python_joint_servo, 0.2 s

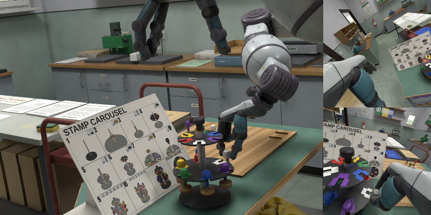R joints 106 11 -108 119 40 -97 152, 560 158 117, 19 29 -94, 84 -54 0, 9, tips 21 36 153, 24 77 154, 9 55 79. L joints 33 74 34 111 79 -103 11, 511 605 489, 0 0 -100, -100 0 0, 119, tips 21 14 152, 30 -130 154, 6 -130 154. Torso joints 498. Base. Camera 241 1377 590, 38 -89 -25, -93 -37 -10
right.servo_j([1.846, 0.196, -1.888, 2.079, 0.704, -1.696, 2.657])
right.gripper.move(0.009)
right.move_thumb(0.021, 0.036, 0.153)
right.move_index(0.024, 0.077, 0.154)
right.move_middle(0.009, 0.055, 0.079)
left.servo_j([0.567, 1.289, 0.596, 1.929, 1.379, -1.792, 0.197])
left.gripper.move(0.119)
left.move_thumb(0.021, 0.014, 0.152)
left.move_index(0.030, -0.130, 0.154)
left.move_middle(0.006, -0.130, 0.154)
torso.move(0.498)
base.move(0.000, 0.000, 0.000)

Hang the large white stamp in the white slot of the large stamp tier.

right.servo_j([1.841, 0.168, -1.875, 2.035, 0.714, -1.695, 2.646])
right.gripper.move(0.000)
right.move_thumb(0.022, 0.043, 0.151)
right.move_index(0.024, 0.071, 0.153)
right.move_middle(0.009, 0.056, 0.079)
